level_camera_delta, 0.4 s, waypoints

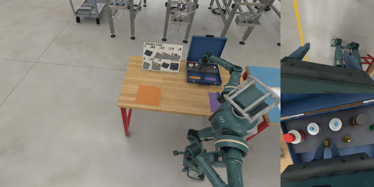R 672 1205 1318, 2 97 24, 100 0 -7, 21. L 284 1055 286, 0 100 0, 31 0 95, 110. Base. Camera 1272, 0 79 62, 100 0 0

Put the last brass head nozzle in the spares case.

R500512500500499500494 L500500500 B500500500
